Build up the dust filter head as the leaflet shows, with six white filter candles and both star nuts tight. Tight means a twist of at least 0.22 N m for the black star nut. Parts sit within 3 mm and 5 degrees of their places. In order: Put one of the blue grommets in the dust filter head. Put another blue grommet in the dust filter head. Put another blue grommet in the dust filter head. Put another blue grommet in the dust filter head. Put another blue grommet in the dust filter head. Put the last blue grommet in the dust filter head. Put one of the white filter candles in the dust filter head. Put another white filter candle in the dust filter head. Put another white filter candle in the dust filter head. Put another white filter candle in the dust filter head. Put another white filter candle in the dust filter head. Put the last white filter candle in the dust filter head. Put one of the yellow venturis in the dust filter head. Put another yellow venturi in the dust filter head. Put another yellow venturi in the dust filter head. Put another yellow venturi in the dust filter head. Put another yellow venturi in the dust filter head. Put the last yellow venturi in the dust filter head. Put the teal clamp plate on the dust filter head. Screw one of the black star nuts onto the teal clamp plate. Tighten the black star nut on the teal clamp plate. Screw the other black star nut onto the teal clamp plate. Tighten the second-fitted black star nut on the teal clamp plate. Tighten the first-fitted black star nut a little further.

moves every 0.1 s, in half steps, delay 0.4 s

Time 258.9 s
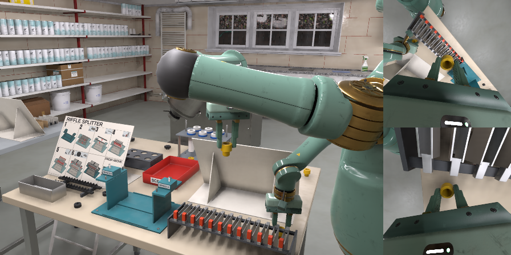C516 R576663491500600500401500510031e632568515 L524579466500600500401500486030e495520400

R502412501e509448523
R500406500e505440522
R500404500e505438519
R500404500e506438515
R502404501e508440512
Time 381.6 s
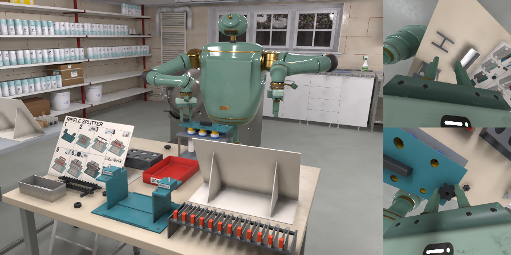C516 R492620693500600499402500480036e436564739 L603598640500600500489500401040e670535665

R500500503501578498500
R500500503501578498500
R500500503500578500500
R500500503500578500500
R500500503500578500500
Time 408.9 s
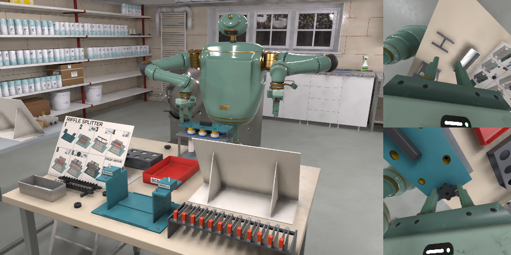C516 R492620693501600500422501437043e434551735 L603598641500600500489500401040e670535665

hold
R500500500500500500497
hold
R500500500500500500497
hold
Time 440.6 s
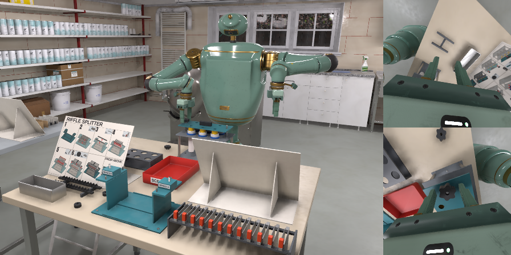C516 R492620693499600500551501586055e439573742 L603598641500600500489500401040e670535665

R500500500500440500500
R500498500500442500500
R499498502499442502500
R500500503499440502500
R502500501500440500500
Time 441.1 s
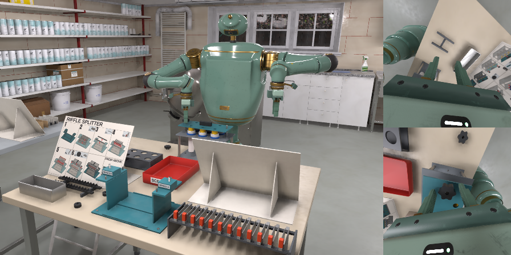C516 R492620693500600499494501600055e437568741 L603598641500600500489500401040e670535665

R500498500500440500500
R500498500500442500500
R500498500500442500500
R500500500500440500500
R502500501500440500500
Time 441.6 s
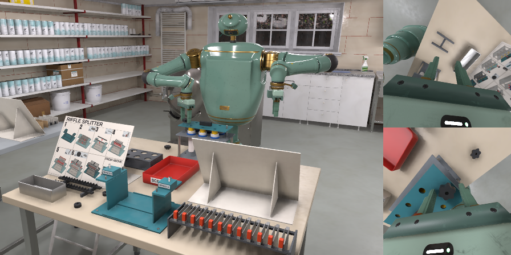C516 R492620693500600498441501580055e436564739 L603598641500600500489500401040e670535665

R502498501498440499500
R500498500498440499500
R500500500500440500500
R502500501500442500500
R502498501500442500500
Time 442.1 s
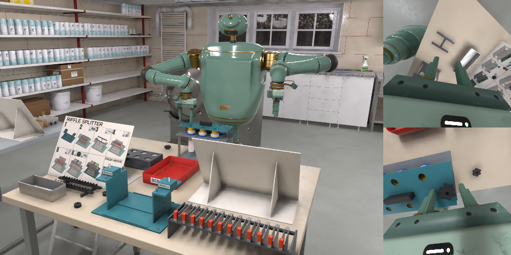C516 R492620693501600498406501535055e435559738 L603598641500600500489500401040e670535665

R499498502500440500500
R499500502500440500500
R500500500500440500500
R500498500500454500500
R500498500500480500500
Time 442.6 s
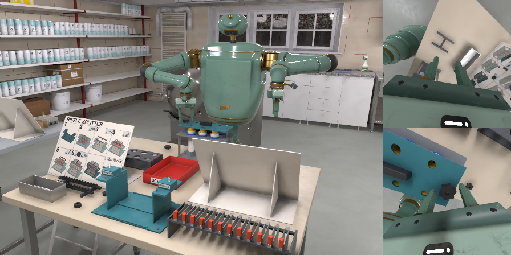C516 R492620693502600499403502478055e434555737 L603598641500600500489500401040e670535665

R500500503500496500500
hold
hold
hold
hold
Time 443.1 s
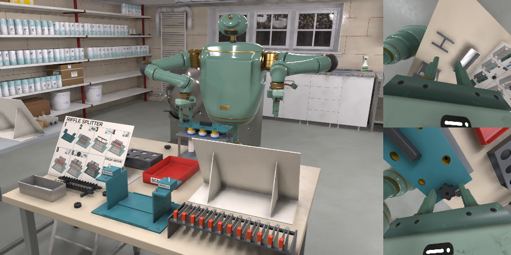C516 R492620693502600500421501438055e434551735 L603598640500600500489500401040e670535665

hold
R500500500500500500497
hold
R500500500500500500497
hold
R499498502500500500497
hold
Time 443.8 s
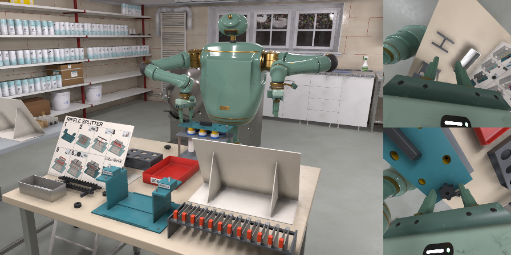C516 R492620693502600500422501438052e434551736 L603598641500600500489500401040e670535665

R500498500500500500497
hold
R500500500500500500497
hold
R500500503500500500497
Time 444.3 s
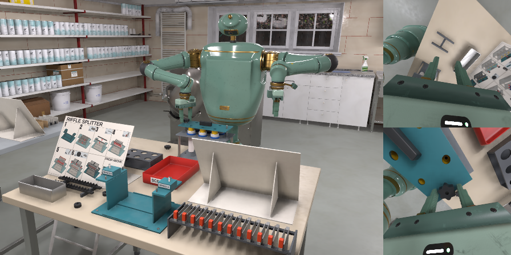C516 R492620693502600500422502438046e434551736 L603598641500600500489500401040e670535665

hold
R500500500500500500497
hold
R500500500500500500497
hold
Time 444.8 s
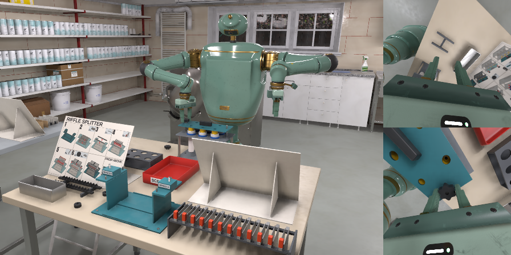C516 R492620693502600500422502438037e434551736 L603598641500600500489500401040e670535665

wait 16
R500500500500518500500
R500500500500550500500
R500500500500570500500
R500500500500566500500
R500498500500546500500
R500498500500530500500
R500498500500524500500
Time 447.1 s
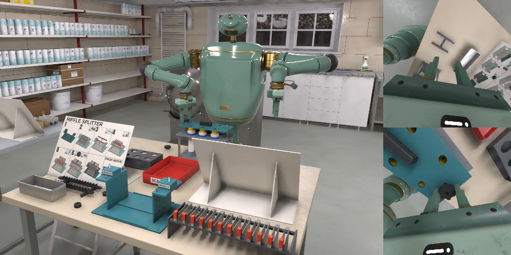C516 R492620693502600499412501453036e434553736 L603598641500600500489500401040e670535665

R500498500500524500500
R500498500500526500500
R500498500500526500500
R500498500500526500500
R500498500500524500500
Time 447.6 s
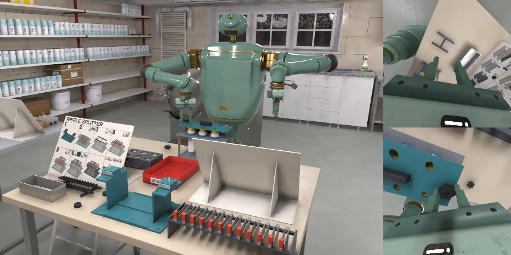C516 R492620693502600499400502494036e434556737 L603598641500600500489500401040e670535665

R500498500500524500500
R500498500500526500500
R500498500500526500500
R500498500500526500500
R500498500500526500500
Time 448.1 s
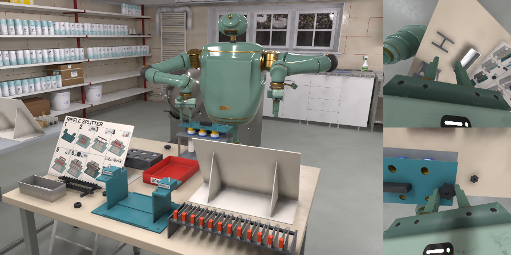C516 R492620693501600498402502519036e435558738 L603598641500600500489500401040e670535665

R500498500500526500500
R500498500500524500500
R500498500500524500500
R500498500500526500500
R500498500500538500500
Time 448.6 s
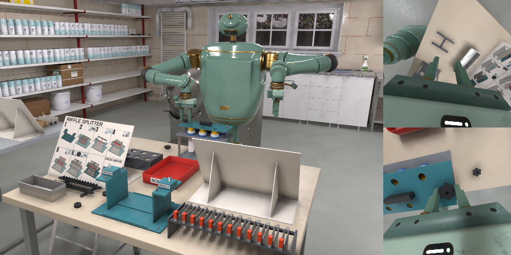C516 R492620693501600498410502543036e435560739 L603598641500600500489500401040e670535665

R502498501500558500500
R502498501500572500500
R502498501501578498500
R500498500501578498500
R500500500500576500500
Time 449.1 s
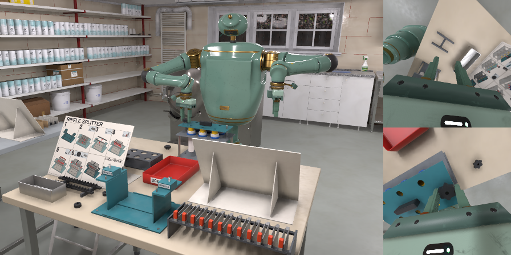C516 R492620693500600498422502562036e435562739 L603598641500600500489500401040e670535665

R500500500500578500500
R500500500500578500500
R499498502500576500500
R499498502501576498500
R499498502500578497500
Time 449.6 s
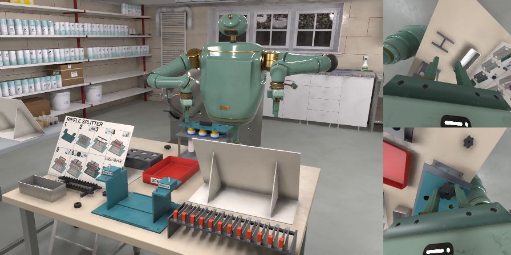C516 R492620693499600499488501599037e437568741 L603598641500600500489500401040e670535665

R500500500500578500500
R500500500500558500500
R502500501500526500500
hold
hold
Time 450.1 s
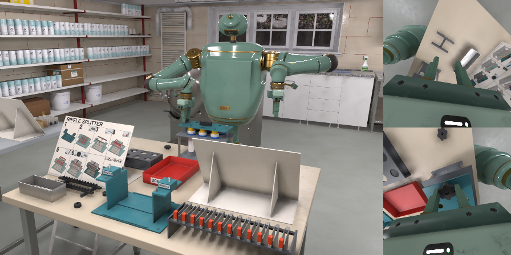C516 R492620693499600499559501581037e440575742 L603598640500600500489500401040e670535665

R499500502500500500497
R500500500500500500519
hold
hold
hold
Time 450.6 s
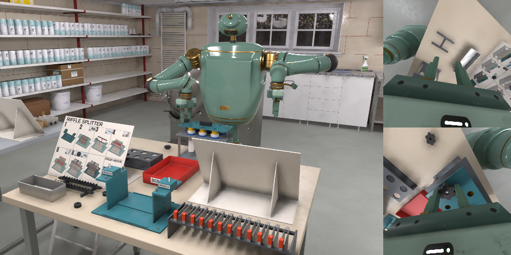C516 R492620693499600500579501562036e441577743 L603598641500600500489500401040e670535665

R502498501
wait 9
R499500502500486500500
R499500502500462500500
R499500502500446500500
R500498500500440500500
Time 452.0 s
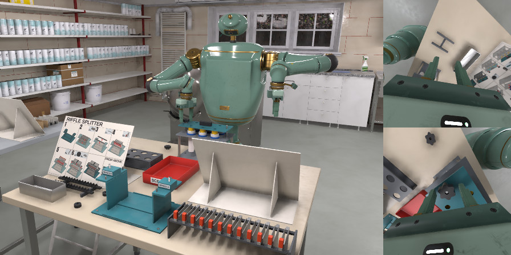C516 R492620693499600500579501562055e441577742 L603598641500600500489500401040e670535665

R500498500500440500500
R500498500499440502500
R500498500497440500500
R500500500498440499500
R500500500500442500500
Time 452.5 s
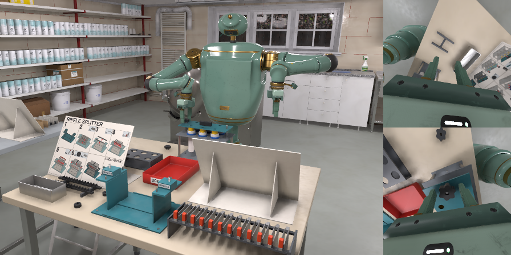C516 R492620693499600500551501586055e439573742 L603598641500600500489500401040e670535665

R500500500500442500500
R500498500500440500500
R500498500500440500500
R500500503500440500500
R499500502500442500500
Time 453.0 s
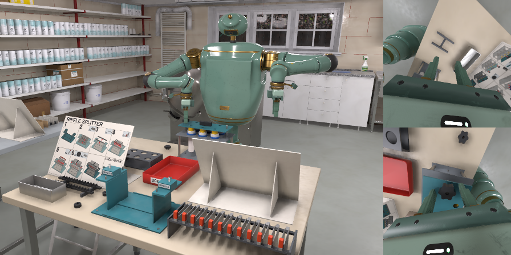C516 R492620693499600498500502600055e437568741 L603598641500600500489500401040e670535665

R502498501500442500500
R502498501500440500500
R500498500497440500500
R499500502500442500500
R500500500500442500500
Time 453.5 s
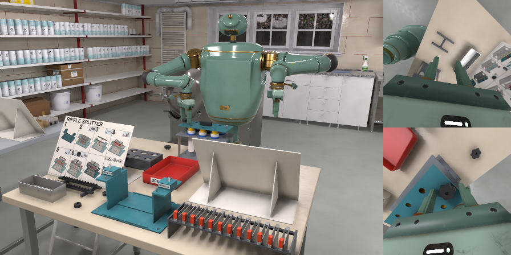C516 R492620693500600498441502581055e436564740 L603598641500600500489500401040e670535665

R501498498500440500500
R502498501500440500500
R500500500498440499500
R499500502500440500500
R499498502500442500500
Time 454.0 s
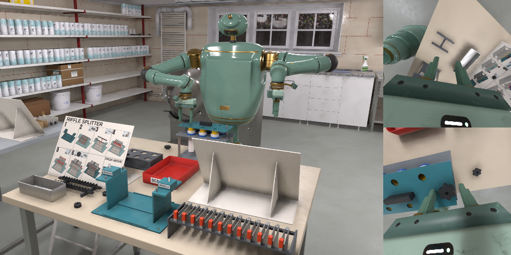C516 R492620693501600498406502535055e435559738 L603598641500600500489500401040e670535665

R502498501500442500500
R502500501500440500500
R500500500497440500500
R499498502500454500500
R502498501500478500500
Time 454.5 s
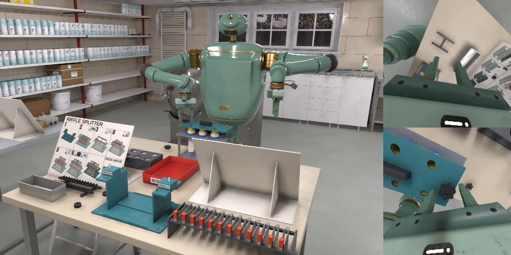C516 R492620693502600499403502478055e434555737 L603598641500600500489500401040e670535665

hold
hold
hold
hold
hold
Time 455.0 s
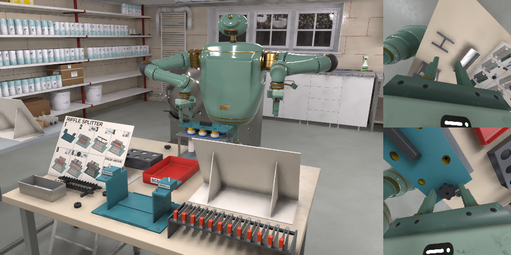C516 R492620693502600499422501438055e434551736 L603598641500600500489500401040e670535665

hold
R499500502500500500497
hold
R500500500500500500497
R500498500500500500497
R500498500500500500497
R500500500500500500497
R502500501500500500497
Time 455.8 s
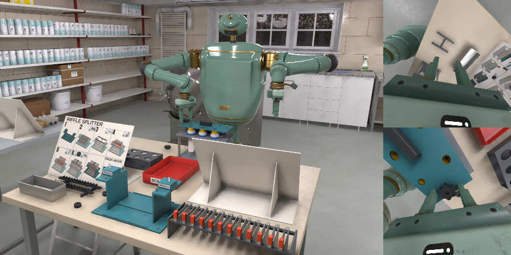C516 R492620693502600499422501438051e434551736 L603598641500600500489500401040e670535665

R502500501500500500497
R500498500500500500497
R500498500500500500497
R499500502500500500497
R499500502500500500497
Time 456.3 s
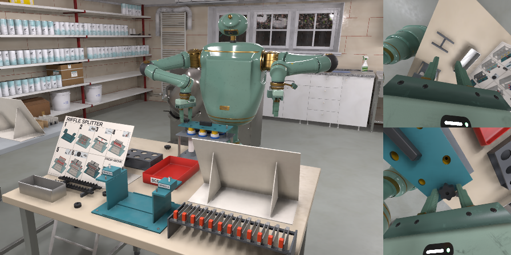C516 R492620693502600499422501438043e434551736 L603598641500600500489500401040e670535665

R500500500500500500497
R502498501500500500497
hold
R500498500500500500497
hold
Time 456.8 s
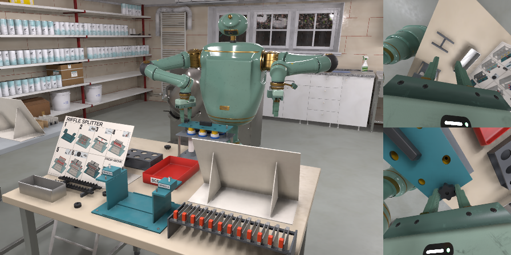C516 R492620693502600499422501438037e434551736 L603598641500600500489500401040e670535665

hold
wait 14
R502498501500518500500
R502500501500550500500
R502500501500572500500
R500498500500566500500
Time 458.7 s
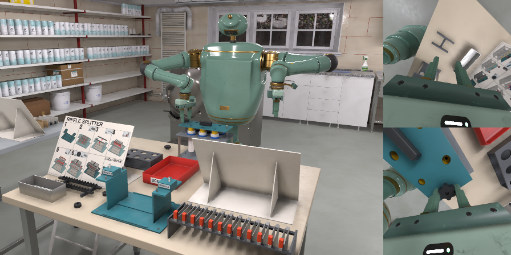C516 R492620693502600499422501438036e434551736 L603598641500600500489500401040e670535665

R500498500500544500500
R500498500500530500500
R500498500500526500500
R500498500500524500500
R500498500500524500500
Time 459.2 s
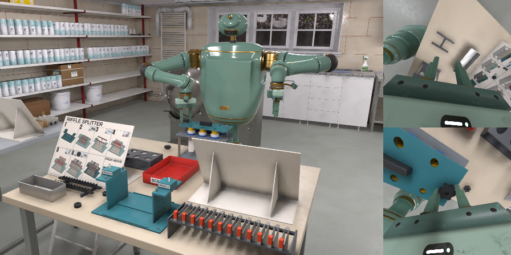C516 R492620693502600499403501478036e434555737 L603598641500600500489500401040e670535665

R500498500500526500500
R500498500500526500500
R500498500501526498500
R500498500501526498500
R502498501500524500500
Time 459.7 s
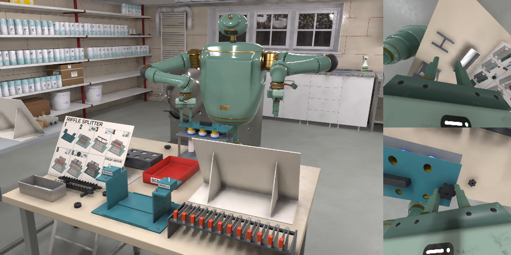C516 R492620693501600498400501501036e434557738 L603598641500600500489500401040e670535665

R502498501500524500500
R502498501500526500500
R502498501500526500500
R502498501500526500500
R502498501500526500500
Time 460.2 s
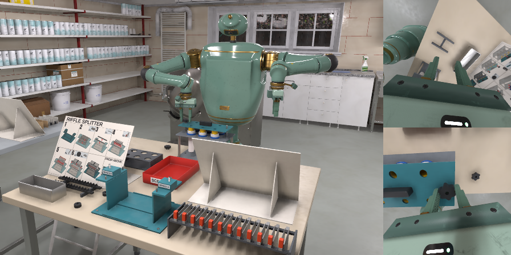C516 R492620693501600498404502529037e435559738 L603598641500600500489500401040e670535665

R500498500500526500500
R500498500500524500500
R500498500500536500500
R500498500500558500500
R500498500500574500500
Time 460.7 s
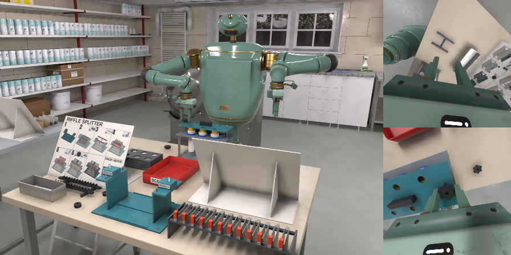C516 R492620693501600498414502552036e435561739 L603598640500600500489500401040e670535665

R500498500501578498500
R500498500501578498500
R500498500500576500500
R500498500500576500500
R500498500500578500500
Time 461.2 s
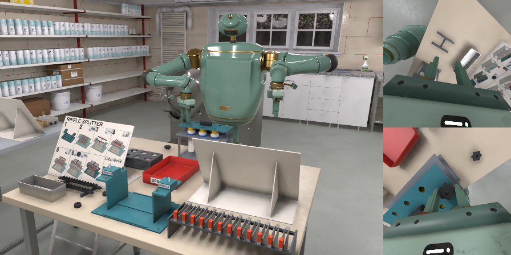C516 R492620693500600498446502584036e436565740 L603598641500600500489500401040e670535665

R500498500500578500500
R502498501500576500500
R502498501500576500500
R502498501500576500500
R502498501498560499500
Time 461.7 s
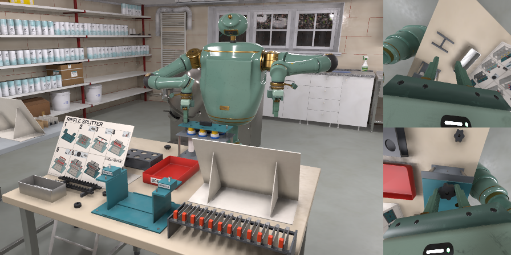C516 R492620693499600499519501598036e438571741 L603598641500600500489500401040e670535665

R500498500498528499500
hold
hold
R499498502500498500519
hold
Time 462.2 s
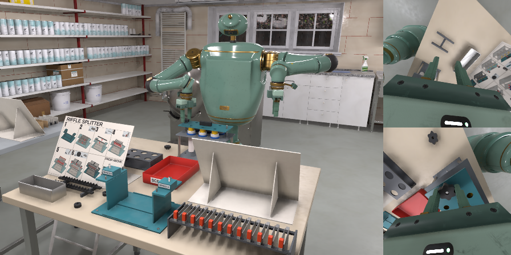C516 R492621693498600500577501564037e441577743 L603598640500600500489500401040e670535665

hold
R502500501
hold
hold
hold
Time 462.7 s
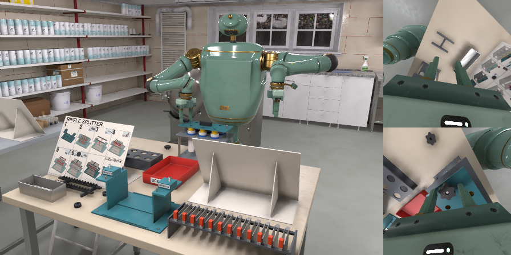C516 R492620693499600500578501562055e441577743 L603598640500600500489500401040e670535665

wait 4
R500500500500456500493e483462489
R500500500502412501500e471428479
R499498502503400500500e477436481
R499498502501398498500
R500498500501398498500
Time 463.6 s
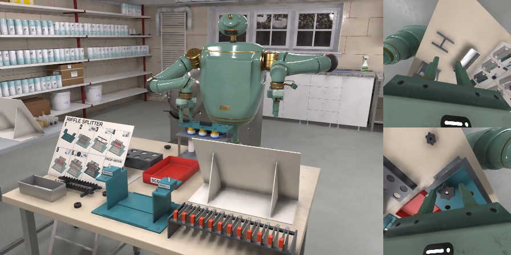C516 R492620693499600500578501562055e441577743 L603598641500600500489500401040e670535665

R500498500500398500500
R500498500500398500503
R500498500502398501500
R500500500502398501496
R502500501501398498500
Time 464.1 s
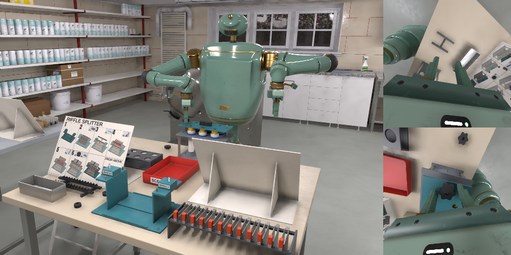C516 R492621693499600500488500599048e436563738 L603598641500600500489500401040e670535665

R502498501501398498500
R499498502500398500500
R500498500500396500500
R500498500500396500500
R502498501502398501500
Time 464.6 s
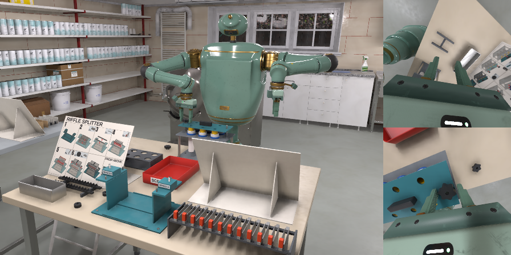C516 R492621693499600500410499544047e435555736 L603598641500600500489500401040e670535665

R502498501502406501500
R500500500501442498500
hold
R499498502500498500500
hold
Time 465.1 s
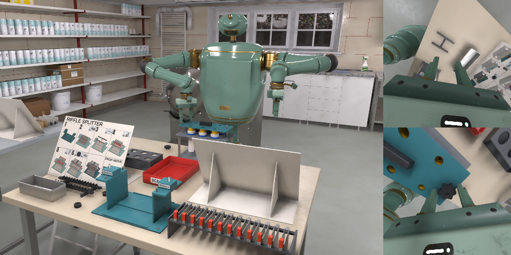C516 R492620693499600500414499449047e435547733 L603598641500600500489500401040e670535665

hold
hold
R500500500500500500460
R500500500500500500460
R502500501500500500460
R502500501500500500490
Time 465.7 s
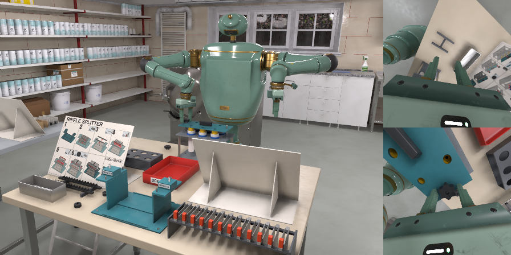C516 R492620693499600500424499435047e435545732 L603598641500600500489500401040e670535665

R502500501500500500490
R502500501500500500490
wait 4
R502500501500506500500
R502500501500512500500
R502500501500514500500
R500500500500514500500
R500500500500514500500
